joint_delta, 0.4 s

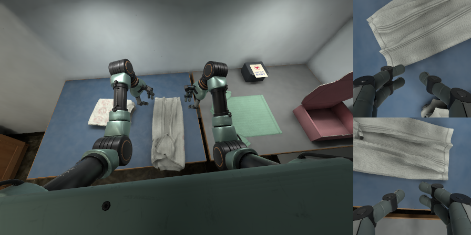R joints 22 -6 92 16 -108 0, 536 -119 877, 7 35 -93, 99 12 11, 22, tips 0 -21 145, 12 19 146, -12 19 147. L joints 32 -10 74 8 -103 -27, 587 97 865, 4 -28 -96, -82 53 -19, 22, tips 0 20 146, 12 -19 147, -12 -19 147. Torso joints 732. Base. Camera 120 -7 1475, 49 -5 -87, -11 -99 0

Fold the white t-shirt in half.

R603475316446562405499t500501500i500499500m500500500 L563482371479556538500t500499500i500500500m500500500 B500500500
